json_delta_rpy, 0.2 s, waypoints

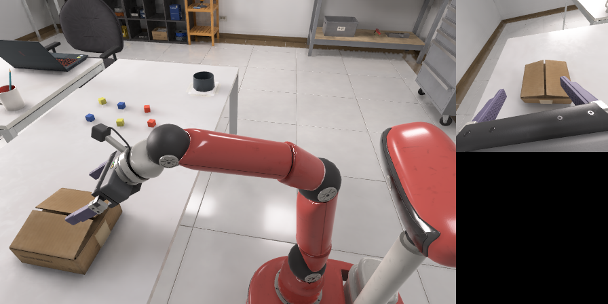R 577 174 203, 81 17 -56, 20 -98 0, 110. Camera 222 494 628, 14 -76 -64, -98 -18 0

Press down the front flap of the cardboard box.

{"done": true}
